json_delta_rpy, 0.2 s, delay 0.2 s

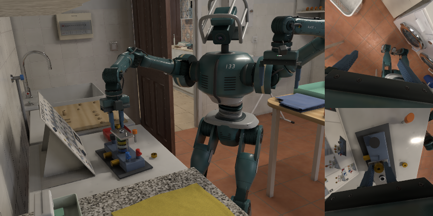R 590 -252 996, 0 0 -100, -89 46 0, 28. L 318 313 1157, 0 0 -100, 0 -100 0, 110. Base. Camera 1408 499 1411, -80 -52 -30, -53 85 -5

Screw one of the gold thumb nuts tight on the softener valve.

{"right": {"position": {"x": 0.3, "y": 0.0, "z": 0.5}, "rotation": {"roll": 0.0, "pitch": 0.1, "yaw": 6.5}, "grip": 0.36}}
